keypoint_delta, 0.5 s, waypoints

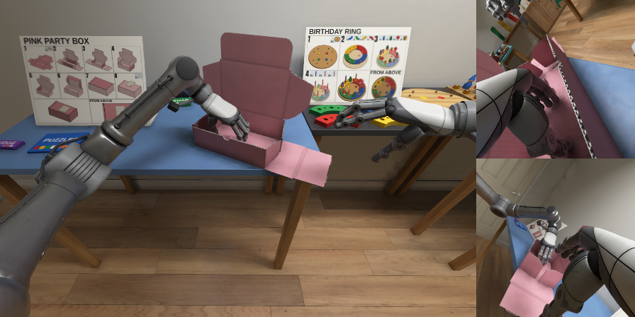R 271 270 364, -50 82 27, -73 -57 38, 104, tips 9 -10 133, 25 112 135, 6 112 136, -11 113 131. L -32 387 537, 11 98 17, -93 4 37, 65, tips 12 -10 133, 24 -90 135, 6 -92 135, -11 -93 132. Base. Head 0 41. Camera 1205, 0 66 75, 100 0 0

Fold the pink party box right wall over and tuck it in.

R529576476439483530478436511t500500500i500500501m500500500r500500500 L500508501504500496496499500t500499500i500499500m500500500r500500500 B500500500
